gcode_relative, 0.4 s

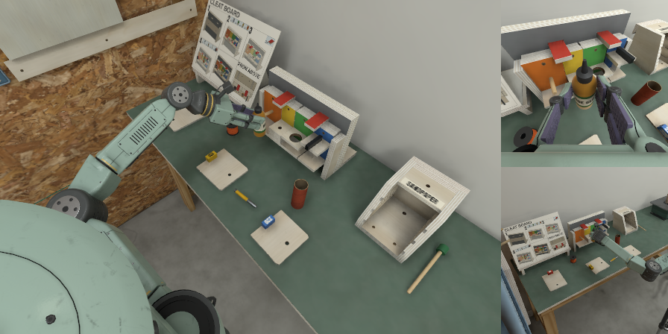R 760 272 211, 69 -50 -51, -59 -81 0, 39. Base. Camera 263 -135 784, 46 40 -79, 63 -78 -3

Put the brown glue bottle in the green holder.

G91 G1 X41.7 Y-75.0 Z2.5 A0.0 B-0.3 C-2.3 S27.1
